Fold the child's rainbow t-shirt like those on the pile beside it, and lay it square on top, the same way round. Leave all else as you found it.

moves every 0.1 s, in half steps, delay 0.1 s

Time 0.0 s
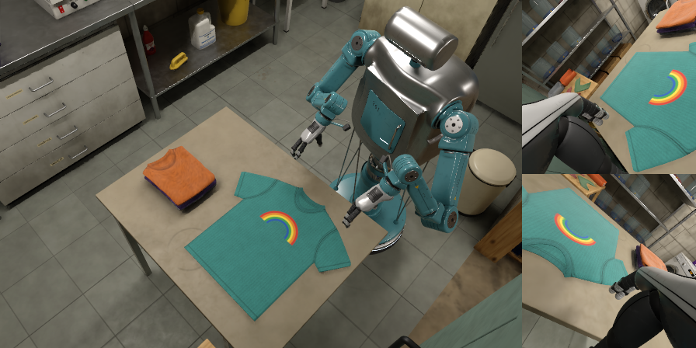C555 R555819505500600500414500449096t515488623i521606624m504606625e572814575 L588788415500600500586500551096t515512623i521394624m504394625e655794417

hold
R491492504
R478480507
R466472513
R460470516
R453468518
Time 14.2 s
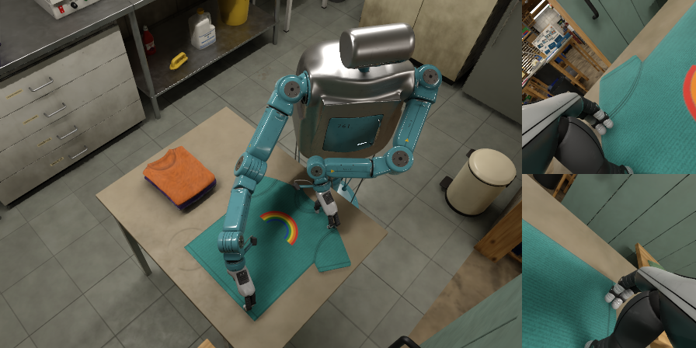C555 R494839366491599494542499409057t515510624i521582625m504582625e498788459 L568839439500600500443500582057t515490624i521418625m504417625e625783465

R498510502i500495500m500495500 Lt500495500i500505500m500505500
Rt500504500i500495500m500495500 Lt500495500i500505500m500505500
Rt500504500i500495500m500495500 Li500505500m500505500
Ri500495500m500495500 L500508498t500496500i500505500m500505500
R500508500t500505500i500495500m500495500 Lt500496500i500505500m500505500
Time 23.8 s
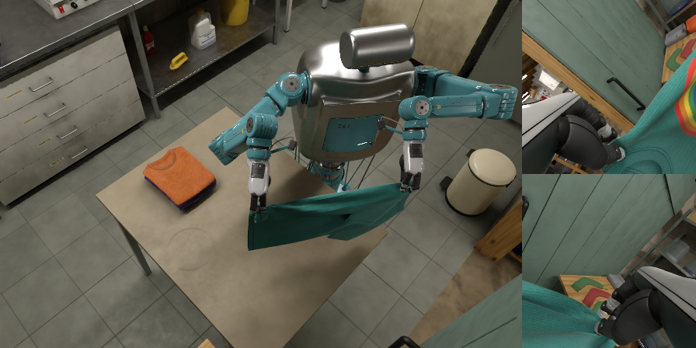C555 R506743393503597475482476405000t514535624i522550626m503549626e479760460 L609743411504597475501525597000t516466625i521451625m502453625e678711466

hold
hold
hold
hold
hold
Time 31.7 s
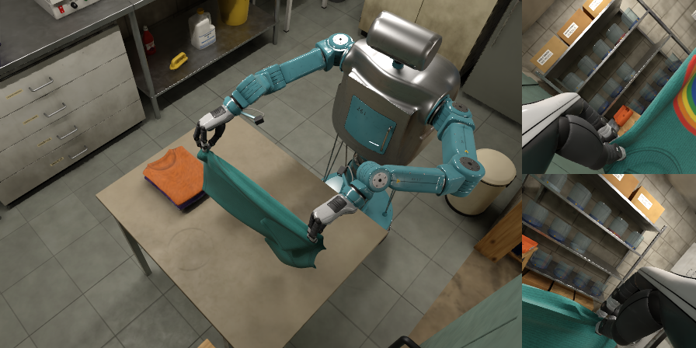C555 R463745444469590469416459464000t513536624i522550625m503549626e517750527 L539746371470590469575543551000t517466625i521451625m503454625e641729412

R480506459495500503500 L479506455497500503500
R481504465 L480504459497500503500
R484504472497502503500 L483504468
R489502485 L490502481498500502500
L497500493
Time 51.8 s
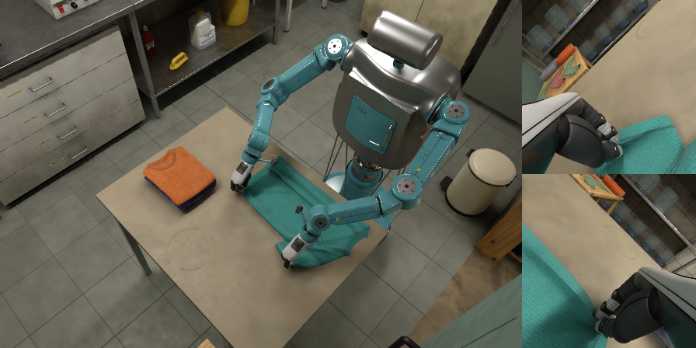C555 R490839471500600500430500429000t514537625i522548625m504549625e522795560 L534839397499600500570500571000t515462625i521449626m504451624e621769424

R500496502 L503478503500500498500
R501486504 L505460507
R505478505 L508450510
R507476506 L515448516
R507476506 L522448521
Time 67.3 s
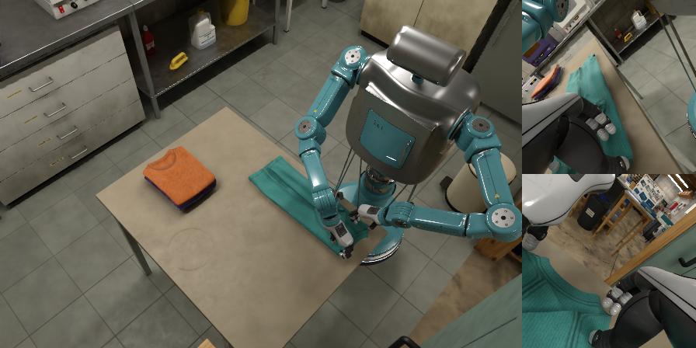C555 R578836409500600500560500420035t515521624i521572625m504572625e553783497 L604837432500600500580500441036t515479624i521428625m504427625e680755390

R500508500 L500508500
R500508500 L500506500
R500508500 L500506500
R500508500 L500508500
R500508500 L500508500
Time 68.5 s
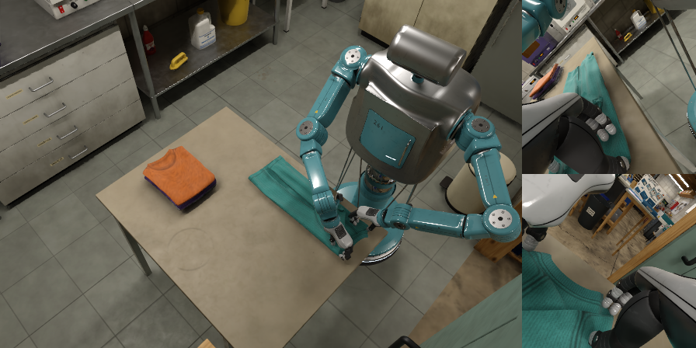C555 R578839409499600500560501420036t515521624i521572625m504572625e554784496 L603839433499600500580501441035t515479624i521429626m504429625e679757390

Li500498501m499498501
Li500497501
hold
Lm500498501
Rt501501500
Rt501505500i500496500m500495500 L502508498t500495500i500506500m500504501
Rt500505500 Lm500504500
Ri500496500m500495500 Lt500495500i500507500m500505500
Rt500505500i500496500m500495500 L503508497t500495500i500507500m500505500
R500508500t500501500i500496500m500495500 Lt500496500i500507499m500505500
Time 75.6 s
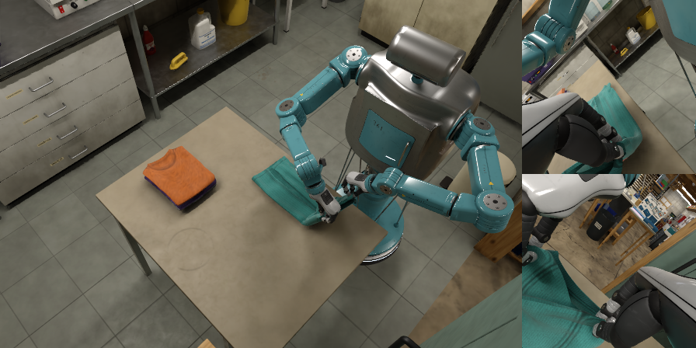C555 R562807424500600500569500427000t515531624i521545624m504545625e532771509 L588806448500600501574500432000t515462625i522448626m504448625e662741393

R495500505 B500457500
B500448500
B500442500
B499439500
Lt504465483 B499440500
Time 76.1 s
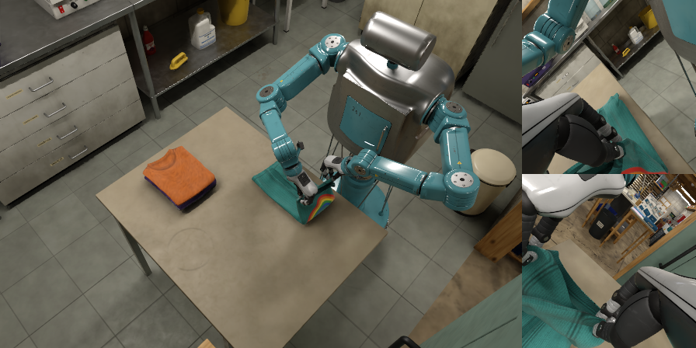C555 R541807445500600500569500427000t515531624i521545624m504545625e512771530 L567806469501600500574499432000t515462625i522448626m504448625e642741413

B500445500
B500453500
B500463500
B500475500
B500489500
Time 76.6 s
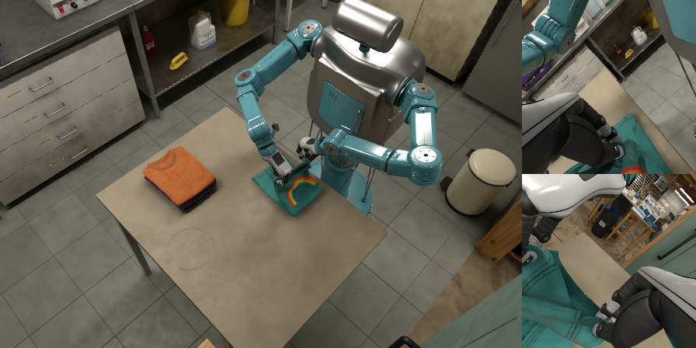C555 R524807463500600500569499427000t515531624i521545624m504545625e495771547 L550806486501600500574499432000t515462625i522448626m504448625e625740430

hold
hold
hold
hold
hold
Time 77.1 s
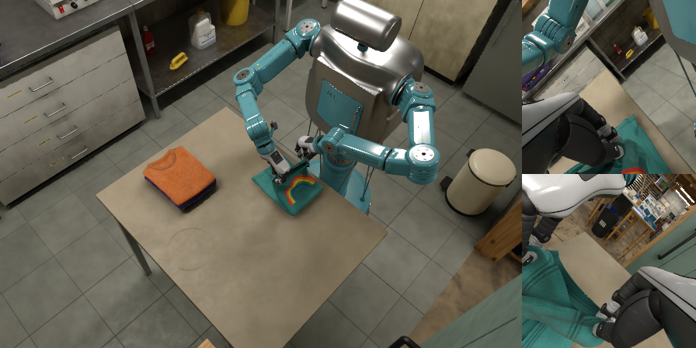C555 R524807462500600500569500427000t515531624i521545624m504545625e495771547 L550806486501600500574499432000t515462625i522448626m504448625e625741430

hold
hold
R494502507497500497500 L494506507497500497500
R487506512492500492500 L486512515492500492500
R479514520488500489500 L479516522488502489500
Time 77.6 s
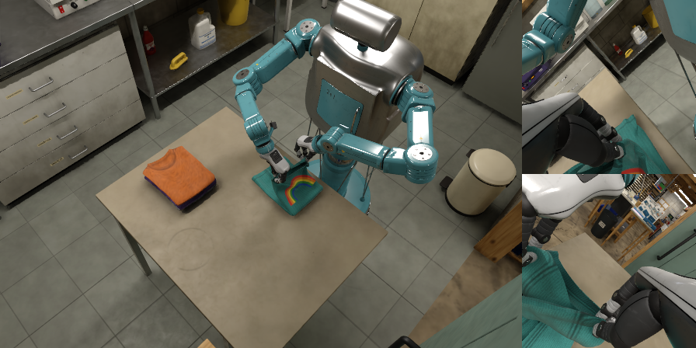C555 R523807463503600497569496428000t515531624i521545624m504545625e494773549 L549808487503600497574496432000t515462625i522448626m504448625e621740431

R476520524486498487500 L476520525488504487500
R476526527485496484500 L474526527487504485500
R473532529485494484500 L473530531485504482500
R471536530483496484500 L473534531483504484500
R471538530483500482500 L473536531483502484500
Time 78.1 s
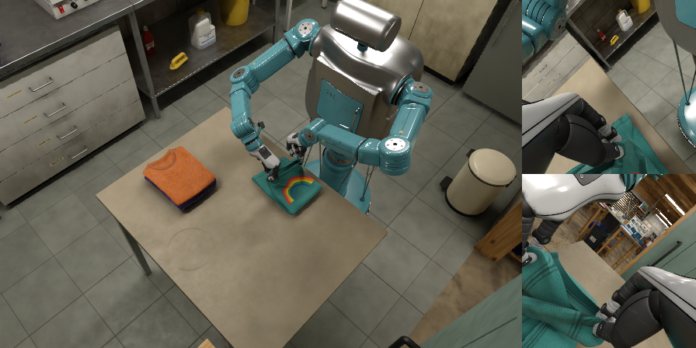C555 R517814470516597484569477432000t515531624i521545624m504546625e492783562 L543815494517597484569477432000t515462625i522448626m504448625e601739439

R475540529483500482500 L475538529483500484500e426500547
R478540528485500484500 L477540530483500484500e429504552
R480542526485500484500 L478540526485500484500e438514550
R480542524487500485500 L481542522486500487500e444518549
R483540521488500487500 L484540519488500489500
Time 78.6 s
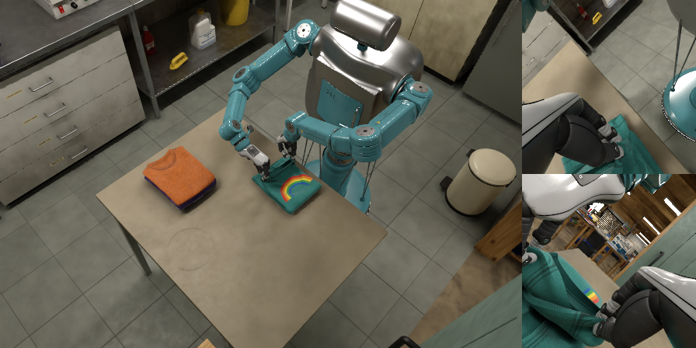C555 R512825477530591470564458436000t515532624i521545624m504546625e494793573 L537825501530591470564458436000t515463625i522448626m504448625e584742452

R486534517490500490500 L486536517490500490500
R489528512493500492500 L489530514492500492500
R492524508495500497500 L492522508e486526517
R495514503498500500500 L497512503498500500500
hold
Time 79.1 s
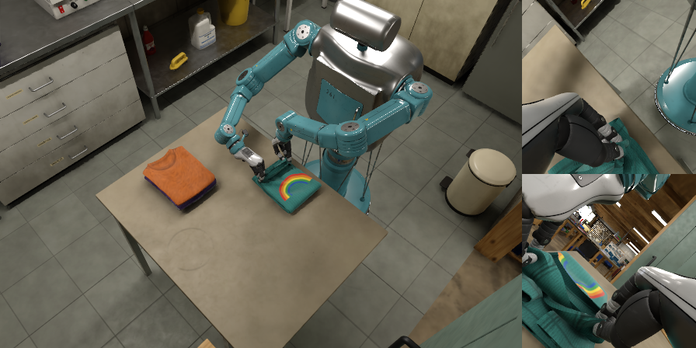C555 R509832480535587465562450439000t515532624i521545624m504546625e497797576 L535832504536587465562450439000t515463625i522448626m504448625e578747459

L500502500
hold
R500500500
hold
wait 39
R500500502503500503500t503529488i497484491m501492494 L500498502503500503500t504467484i497522489m500508495
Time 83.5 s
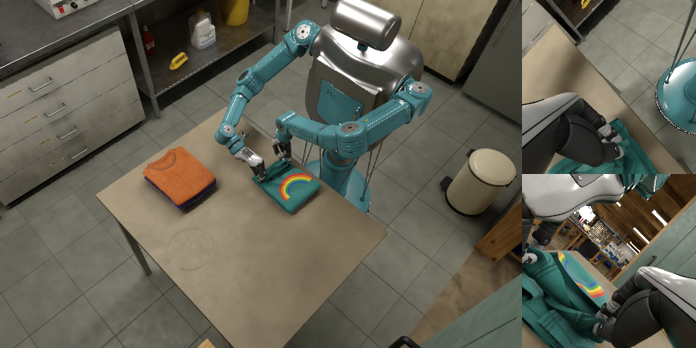C555 R510832480535587465562450439000t515532624i521545624m504546625e497797575 L535832504535587465562450439000t515463625i522448626m504448625e578748459

R498500502505500505500t502518494i499498498m500503498 L498498502507500508500t502482492i498509495m500499498
R496498501508500508500t500500499i500515501m500517500 L498498502510500510500t501503498i500490500m500488500
R495498503510500510500t500490501i500521502m500519501 L499498504514500513500t500515500i500484500m501487500
R497498503512500513500t500487502i500520501m501515500 L499498504515500514500t501517500i500482500m500484501
R497498503512500513500i500515500m501512500 L499498504515500516500t500515500i500488499m500490501
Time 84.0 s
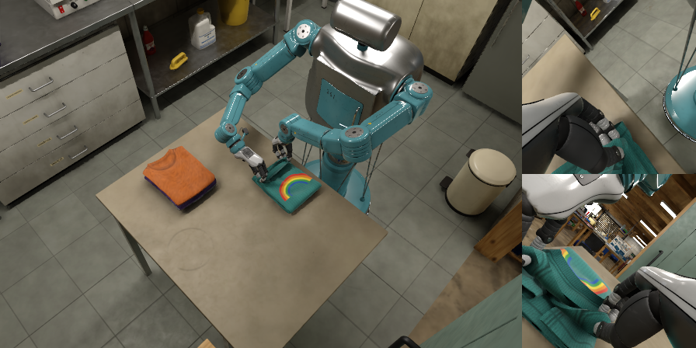C555 R509832481528592472565460435023t515526624i521565626m503564625e495794575 L534831505527593474566463435024t515472624i521433626m504434625e582749454

R497498503512500513500t500496500i500506499m501506500 L497498503513500515500t500505500i500496499m500495500
R497500505512500511500i500502500 L497498505514500513500
R497498503510500510500t500500499 L499498504512500511500t500499500
R497500503507500508500i500499500 L499498504510500510500t500499500
R498500502503500505500 L500500502
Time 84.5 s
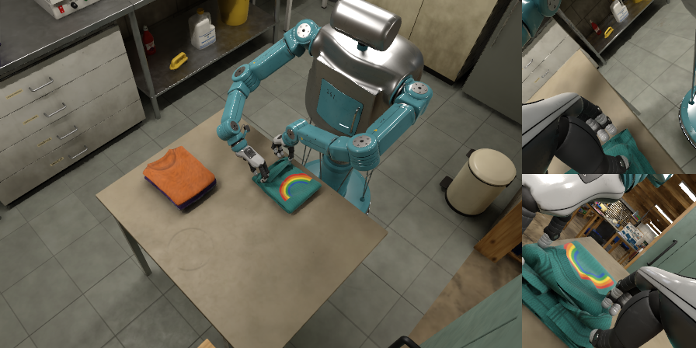C555 R507831482519596481568473432032t515523624i521571625m504570625e493791574 L533831506516598485569478431033t515477624i521429625m504429625e588751448

hold
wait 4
R502500500
hold
hold
hold
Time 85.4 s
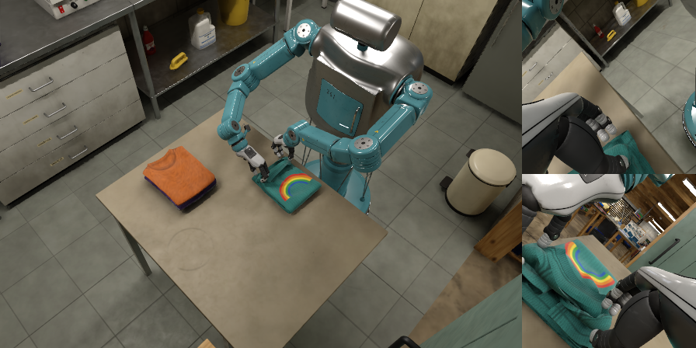C555 R507831482518596481568474432032t515523624i521570625m504570625e493791575 L533831507515598485570479431033t515477624i521429625m504429625e588751448

R500488500510500508500t500493500i500507500m500507500 L498488498510500510500t500506500i500494500m500494500
R502478498520500519500t500488500i500512500m500512500e480462477 L497476493519500518500t500512500i500489500m500488500
R514476491525500526500 L506478481524500524500
R524482483525500524500 L513484470524500524500i500494500e571514454
R531488480524500524500 L518490465524500524500e577516457
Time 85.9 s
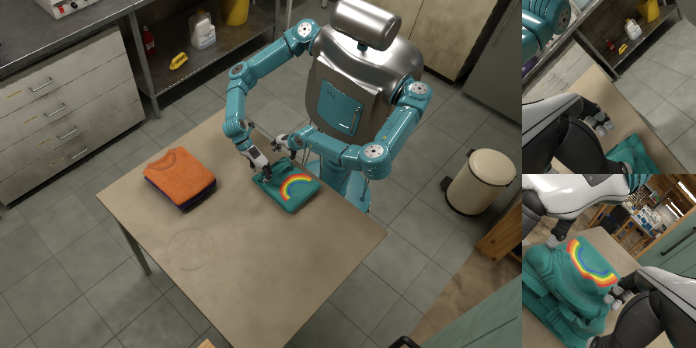C555 R510828481503600497571496430055t515512624i521582625m504582625e490783568 L534827504500600500571500430055t515488624i521419625m504418625e600754440

R531492480524500524500 L518494463524500524500e578520464
R531500482524500524500 L518500465524500524500
R528506486524500524500 L515506468524500524500
R523512489522498523500 L510514473520500521500
R516514491522500523500 L504520480517500518500
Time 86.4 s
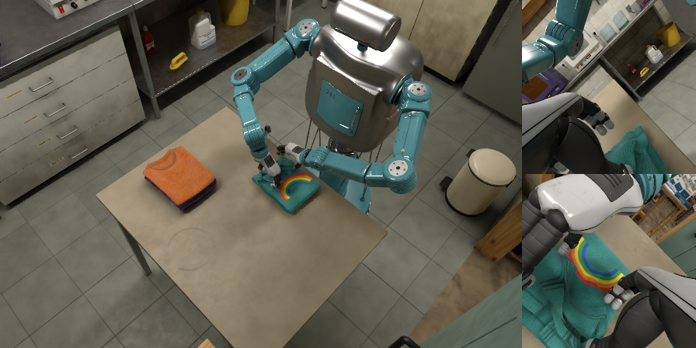C555 R516828478482597519569526432056t515511624i521582625m504582625e494777553 L537827496479596521568529433056t515489624i521418625m504417625e618763433

R509518498517500518500 L502522492512500513500
R499516504510500510500 L498520502
R490512510 L487510512502500502500
R485506513 L480504516
R482502517 L480500518
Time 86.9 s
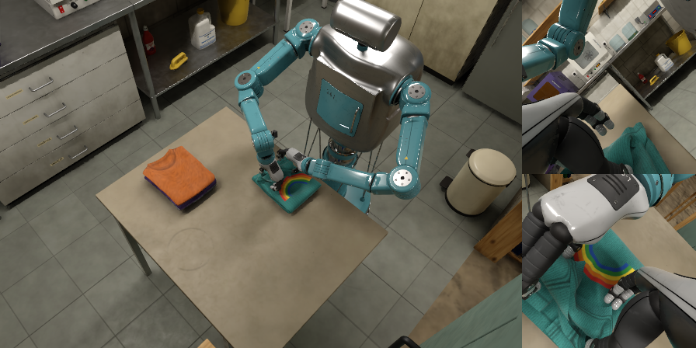C555 R515831479474593527566538435056t515511624i521582625m504582625e496776549 L535831497474593526566537435056t515489624i521418625m504417625e621771435

R482500519 L479500520
R479500520 L477500522e464488506
R479500522 L476500524e461486508
R477498522 L479498522e465486509
R479496522 L481498522e467488509
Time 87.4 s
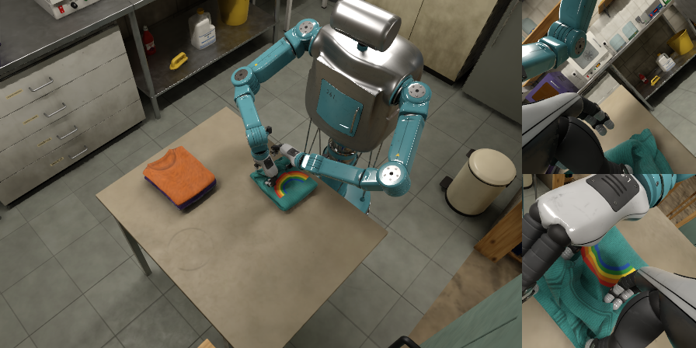C555 R510831485474593527566537435056t515511624i521582625m504582625e492776555 L529831503474593526566537435056t515489624i521418625m504417625e612769437

R479496522 L479498520e467488509
R479500522 L477498520e467490511
R477500520 L475498521e469490512
R477500520 L477500522e466490513
R479500522 L479502522e468492514
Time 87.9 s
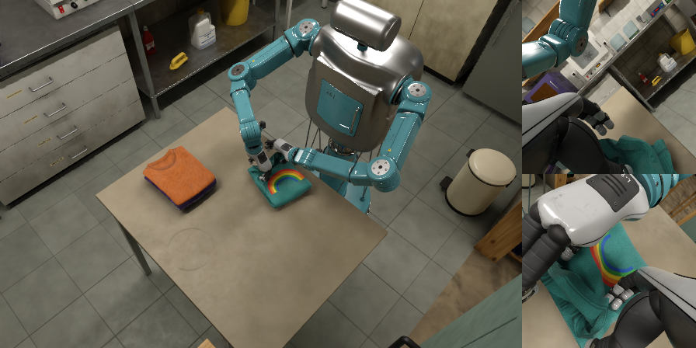C555 R504830490474593527566537435056t515511624i521582625m504583625e489776561 L523830508474593526566537435056t515489624i521418625m504417625e603766440

R477502522 L477502520e470492516
R477502522 L477502520
R477500522 L477502522e478508516
R479500522 L477502522e484522515
R477500520 L477500522e488528516
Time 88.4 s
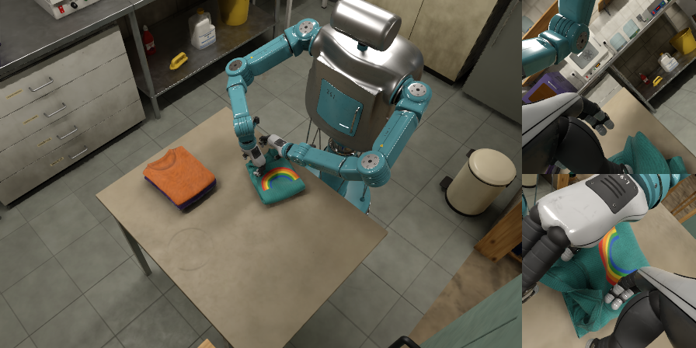C555 R498831496474593527566537435056t515511624i521582625m504583625e486776567 L517831514474593526566537435056t515489624i521418625m504417625e597767444

R480496518 L480496518e491522514
R482492517 L484490517e491514512
R487484512 L487482512
R492478508 L490478508
R497482503 L495484505
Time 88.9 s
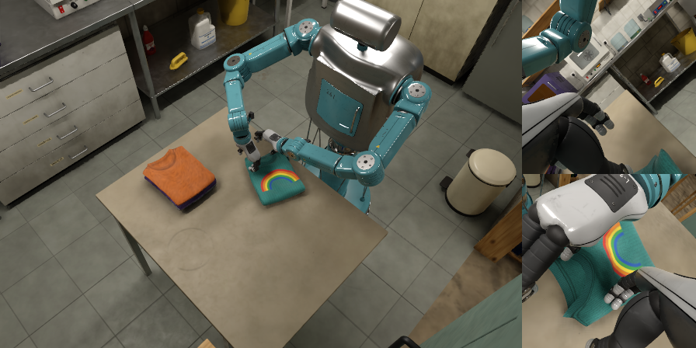C555 R494828500474593527566537435056t515511624i521582625m504582625e485774571 L513828518474593526566537435056t515489624i521418625m504417625e594769447

R498492502
hold
hold
hold
R499494504498506502500 L507490497498494498500
R498486510496512501500 L512480492499488494500
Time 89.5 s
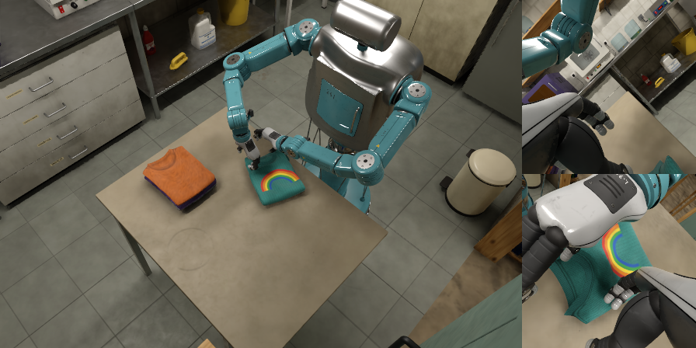C555 R494826500474593527565537434056t515511624i521582625m504582625e484773572 L513826518474593525567536436056t515489624i521418625m504417625e595769446

R499482514496518499500 L517470489500482492500
R499480514497520497500 L519468486498480489500
R499478516496524499500 L523464480496478489500
R498476518494526499500 L527462477496476489500
R500474520494526499500 L531462472499474487500
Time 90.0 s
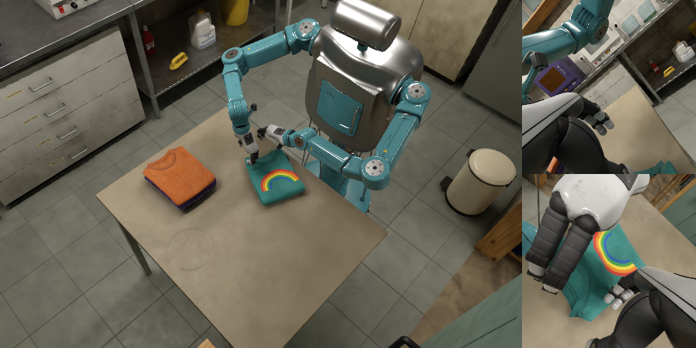C555 R494821504480594527551534421056t515511624i521582625m504582625e482772579 L519817513478596519581529449056t515489624i521418625m504417625e602771443

R501474523494528499500 L532464468499472485500
R503474523494530499500e491486541 L534468464497472485500
R505474526492530498500 L539472461495470485500
R509474526492530498500 L542474458495470485500
R509474526493530496500 L542476456497470485500
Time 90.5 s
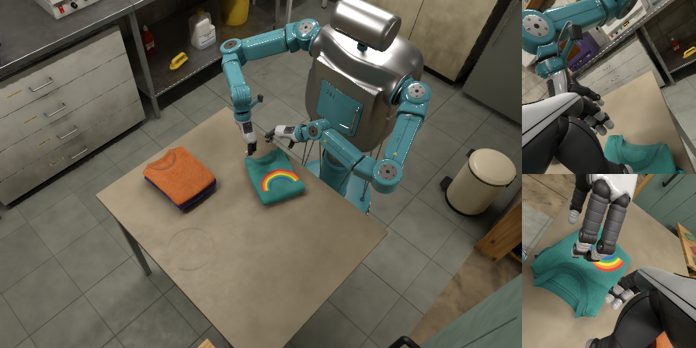C555 R495814511488596525528527408056t515511624i521582625m504582625e480769590 L529809503487598512595516473056t515489624i521418625m504417625e609768438

R511476527495532497500 L542480458497470485500e524472483
R512476527494532499500 L541482460497470485500
R514478528494530499500 L542484458496470483500
R517478526492530498500 L542486456496470483500
R515480524492530498500 L540486456497470485500
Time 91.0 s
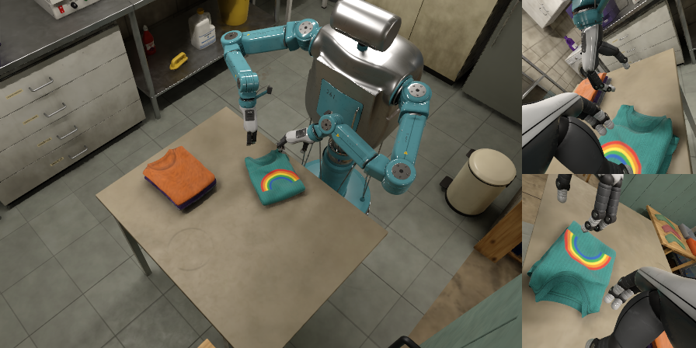C555 R499807518496598521501521402056t515511624i521582625m504582625e480767599 L541805491498600507600502500056t515489624i521418625m504417625e616762434

R515482524494530499500 L540488458497472487500
R516484522495528497500 L538492459497474487500
R514484521495526497500 L533494462497476487500
R514486521496522499500 L530494466497478487500
R514488519496520499500 L530496468499478487500
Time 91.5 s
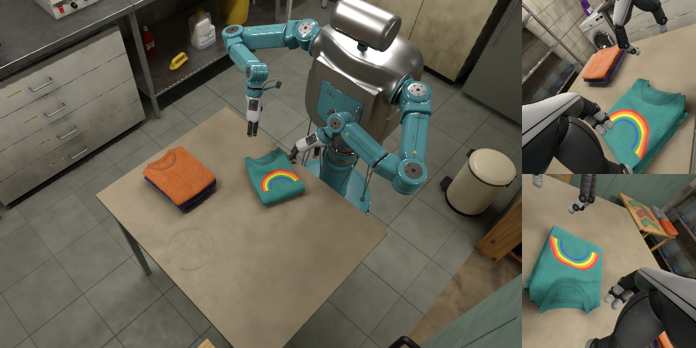C555 R503803523502599516477516404056t515511624i521582625m504582625e481765606 L551802481508600505597491523056t515489624i521418625m504417625e622758431

R513490515496518499500 L527498471498480489500e515484495
R510492512496516499500 L522498476498486491500
R507496508498510500500 L513498486499492496500
hold
L500500500
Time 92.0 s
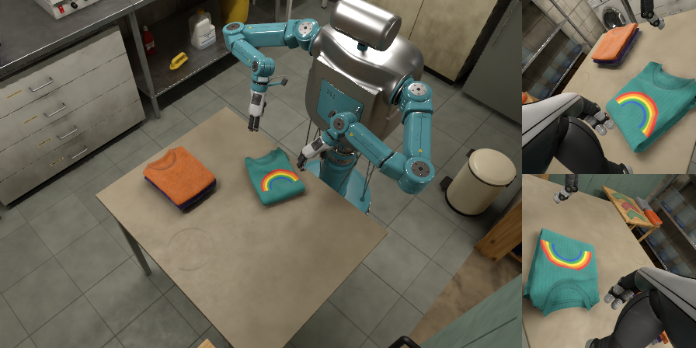C555 R506801526504599513466513407056t515511624i521582625m504582625e482765608 L555802476513599505593486534056t515489624i521418625m504417625e625756431

hold
hold
R509508496500506500500t500506500i500495500m500495500 L496508501500502500500t500494500i500505500m500505500
R518518492498512502500 L492518500498504502500
R525524487498514502500t500506500i500495500m500495500 L490524500497506503500i500505500
R528526484497518503500i500499500m500499500 L490526500499508504500t500499500i500501500m500500501
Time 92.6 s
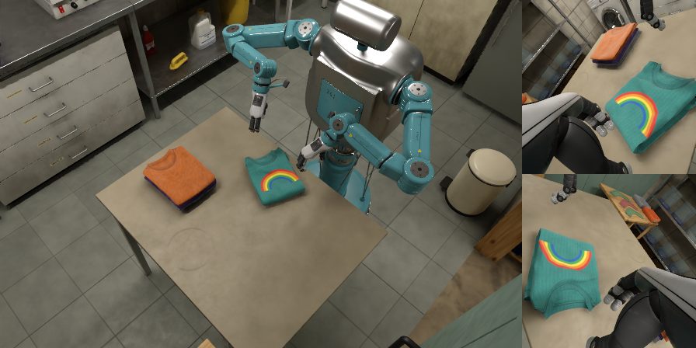C555 R508804525504599512461512409047t515516624i521578625m504578625e482768604 L554804476512599504594487532048t515484624i521422625m504422625e625758431

R532532483497520503500t501511499i500493499m500497499 L490530500499510504500t500493499i500505499m500502500
R535534479495522503500t500500501i500499500m500499500 L488534499499510506500t500499500i500502500m500502500
R536536477495524503500t500508499i500494499m500496499 L488536499499510506500t500495500i500503500
R538536477495526503500t499496501i500502501m500499501e516542438 L486536499499510506500t501489498i500507499m500505499
R539536480495526503500 L486536499499510506500t500501500i500499500m500501500
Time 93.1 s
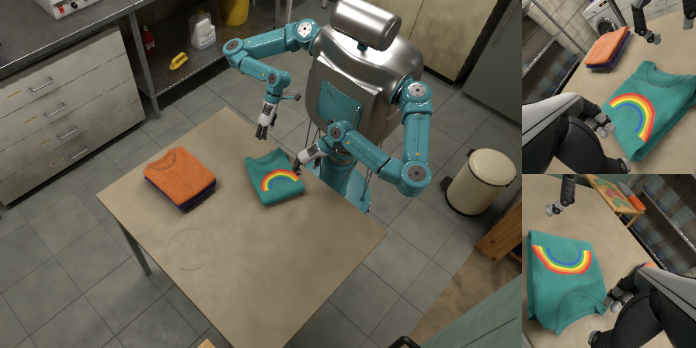C555 R517813519504600508443508418036t515523624i521573625m504575625e484779590 L551813476508600502597491524040t515480624i521426625m504424625e626763432

R539536480495524505500 L486538499499510506500
R537536479495524503500t500498500 L486536499499510506500
R535534481497522503500 L486534499499510506500
R532532483497520503500 L486532499499510506500e502512502
R530530484495520503500 L488530499499508506500e502510502
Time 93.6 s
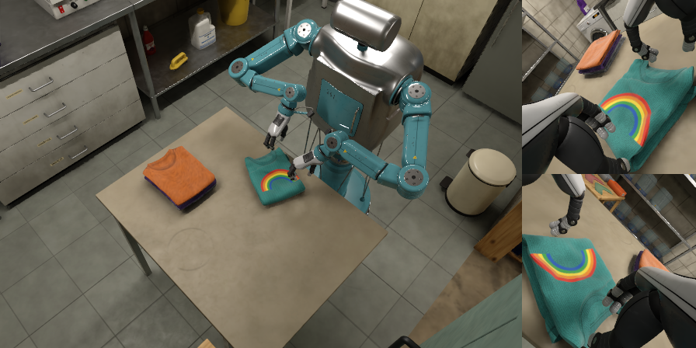C555 R527822513501600503427503432042t515518624i521575626m504575626e492790576 L547822475504600501599496515041t515481624i521425625m504425625e627769433

R526526485495518503500e526522467 L490524500499506506500
R521520490498514502500e510498465 L492520500499506504500
R511512494e499488475 L496512501
R503504497500502500500 L498506500
R500500500
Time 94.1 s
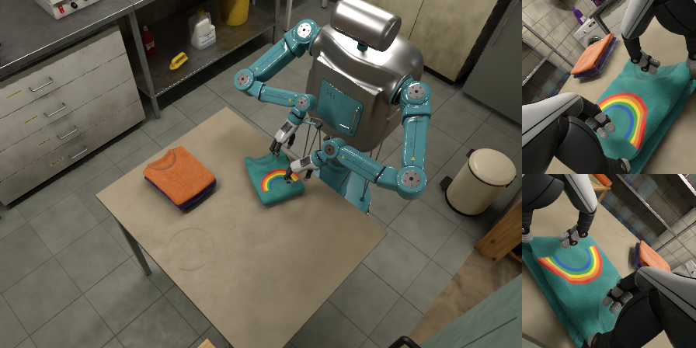C555 R532827510500600501419500441042t515518624i521575626m504575626e495792569 L545827475500600500599500510042t515481624i521425625m504425625e627770433

hold
hold
R500506500 L500506498
R500514498 L500512498
R498520498 L498518498
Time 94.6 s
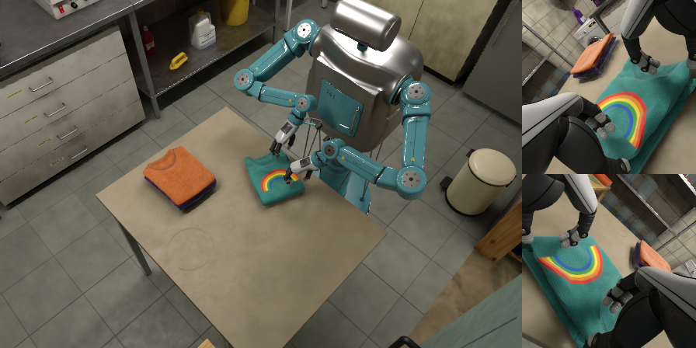C555 R532828510500600501419501441042t515518624i521575626m504575626e495792570 L545828475500600500599500510042t515481624i521425625m504425625e627771434

R498522498 L498522498
R498524498 L498524498
R500522498 L500522500
R501520496 L500520500
R498518498498502502500 L498516498
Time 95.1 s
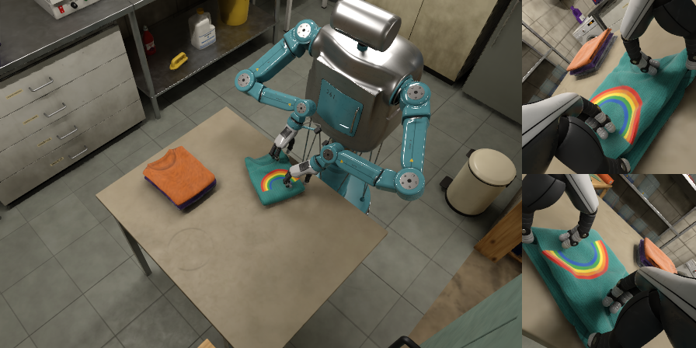C555 R531834510500600501419501441042t515518624i521575626m504575626e496794571 L544834475500600500599500510042t515481624i521425625m504425625e627774435

R500510498 L498510498
R500504500500500500500
R500500500
hold
hold
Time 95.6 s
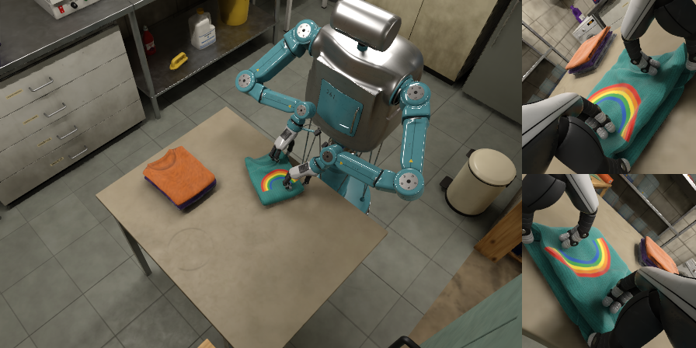C555 R531835509500600500419500442042t515518624i521575626m504575626e496794572 L544835475500600500599500510042t515481624i521425625m504425625e627775435

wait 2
R500504500 L500502500
R500506500 L500506500
R500508500 L500508500
R500508500 L500508500
R500508500 L500508500
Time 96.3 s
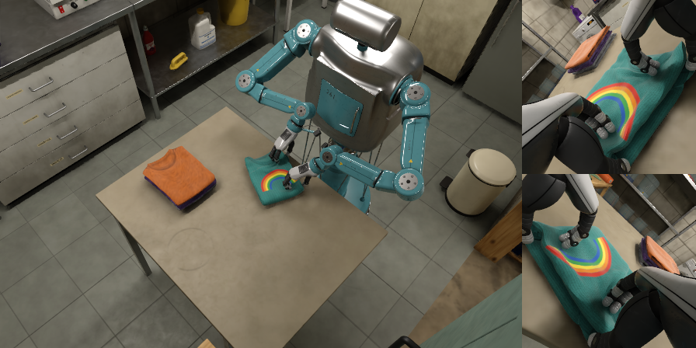C555 R531837509500600500419500442042t515518624i521575626m504575626e496795572 L544837475500600500599500510042t515481624i521425625m504425625e627776435

R500506500 L502510500
R500506500 L502510500
R500506500m500501500 L500508500
L500508500
R502506500
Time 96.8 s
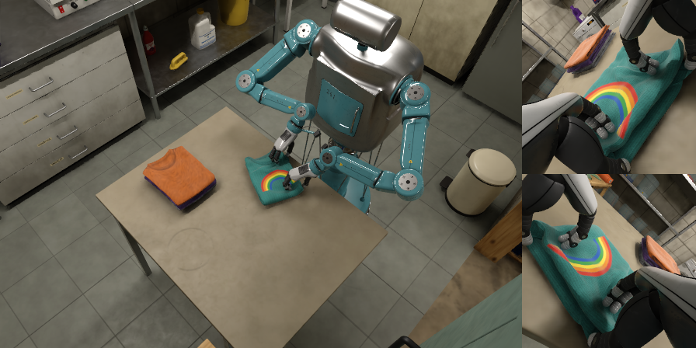C555 R531837509499600500419499442041t515518624i521575626m504575625e497795572 L544838475500600500599500510041t515481624i521425625m504425625e628776435

Li500500501
R500506500m499501500 Lm500499501
L502508498
Li500499500
R500508500
hold
R502506502i500501500m500502501
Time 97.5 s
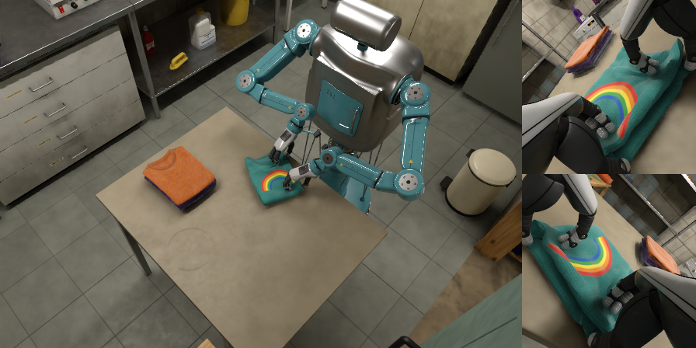C555 R531838509499600500419499442041t515518624i521575625m504575624e497795572 L544838475499600500599501510041t515481624i521425625m504425625e628777435

hold
Li500499500
Ri501500500
hold
Rt500505500i500495500m500496501 Lt500496500i500504500m500504500
hold
R500508500m500496500 Lt500496500i500505500m500505500
Rt500504500i500495500m500495500 L502508500t500497500i500505500m500504500
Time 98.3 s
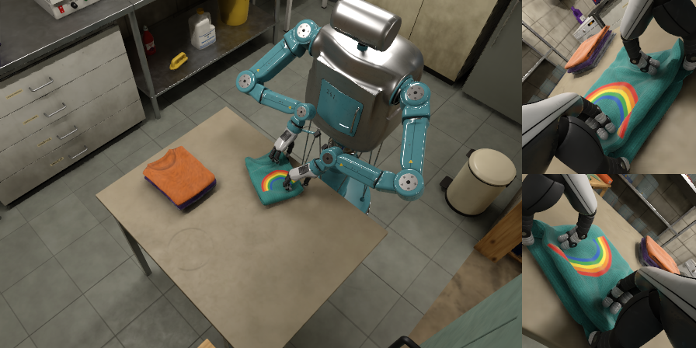C555 R531838509499600499419499442035t515522624i521572625m504573625e497795572 L544838475499600500599501510036t515478624i521427625m504427625e628777435

Rt500504500i500495500m500495500 Lt500497500i500505500m500504500
Rt500504500i500495500 Lt500497500i500505500m500504500
R503506503t500504500i500495500m500495500 Lt500497500i500505500m500504500
Rt500504500i500495500 Lt500496500i500505500m500504500
R502508502t500504500i500494500m500496500 Li500506500m500504500
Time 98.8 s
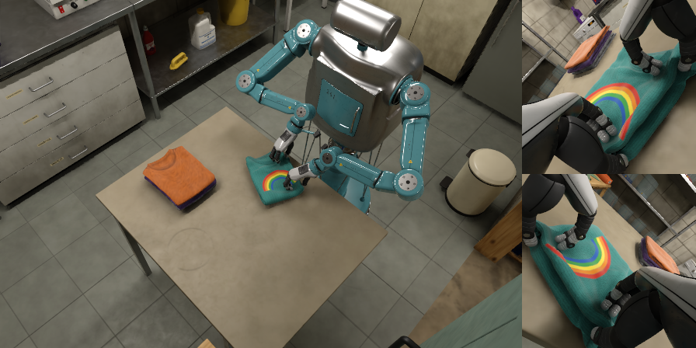C555 R531838509499600499419499442024t515527624i521567626m504567625e497795572 L544838475499600500599501510028t516475624i521432626m504432625e628777436

R502508502t500504500i500494500m500496500 Lt499496500i500506500m500504501
Rt500504500i500494500m500496501 Lt499496500i500506499m500504500
Rt500504500i500493500m500496501 Lt500496500i500507499m500505500
Rt500505500i500493499m500495500 Lt500496500i500507500m500505500
Rt500505500i500492499m500494500 Lt500496500m500505500
